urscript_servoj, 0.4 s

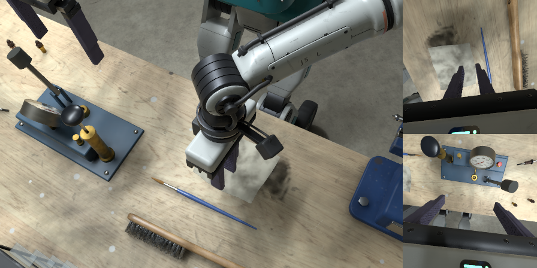R joints 123 20 -104 71 -60 98 -131, 507 -119 1070, 0 0 -100, 0 -100 0, 128. L joints -60 147 56 84 113 -72 129, 551 219 923, 10 -1 -99, 99 -4 10, 30. Torso joints 292. Camera 741 382 1580, -33 -33 -89, -51 85 -13
servoj([2.1516, 0.3568, -1.8196, 1.2442, -1.0477, 1.7170, -2.2839]) # right
rq_move(0) # right
servoj([-1.0542, 2.5594, 0.9721, 1.4714, 1.9707, -1.2620, 2.2541]) # left
rq_move(195) # left
set_torso([0.292])

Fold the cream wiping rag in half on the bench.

servoj([-1.0650, 2.5565, 0.9624, 1.4822, 1.9606, -1.2408, 2.2599]) # left
